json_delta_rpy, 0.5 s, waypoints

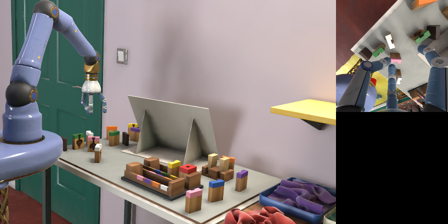R 460 115 187, 0 0 -100, 36 -93 0, 46, tips 0 -11 147, 61 35 147, -10 5 146. Base. Camera -631 -1350 574, 73 65 -20, 68 -74 6

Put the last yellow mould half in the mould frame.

{"arm": {"position": {"x": 191.9, "y": 32.3, "z": -39.0}, "rotation": {"roll": 2.0, "pitch": -5.8, "yaw": -16.0}, "grip": 0.32, "thumb": {"thumb_x": 0.0, "thumb_y": -0.8, "thumb_z": 0.1}, "index": {"index_x": -0.1, "index_y": 0.1, "index_z": 0.0}, "middle": {"middle_x": -0.4, "middle_y": -0.1, "middle_z": 0.5}}, "base": {"forward": 0.0, "left": -0.3, "turn_left": 0.0}}
